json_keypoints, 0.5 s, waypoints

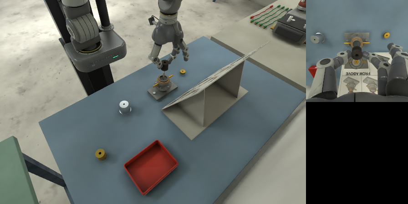R 455 198 180, 0 0 -100, 0 100 0, 29, tips 0 -27 176, 30 95 176, 0 25 178, -30 95 176. Camera 878 -164 631, -49 35 -80, 57 82 1
{"arm": {"points": [454.5, 197.5, 299.6, 454.8, 173.2, 179.6, 454.8, 221.9, 179.6], "thumb": [0.0, -27.4, 175.6], "index": [30.3, 95.1, 175.8], "middle": [0.0, 24.6, 177.8], "ring": [-30.3, 94.8, 176.5]}}

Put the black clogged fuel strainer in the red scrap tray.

{"arm": {"points": [455.3, 198.1, 307.2, 455.3, 181.1, 187.2, 455.2, 214.9, 187.2], "thumb": [0.0, -19.9, 173.5], "index": [30.3, 94.8, 175.9], "middle": [0.0, 12.8, 173.8], "ring": [-30.3, 94.3, 176.6]}}
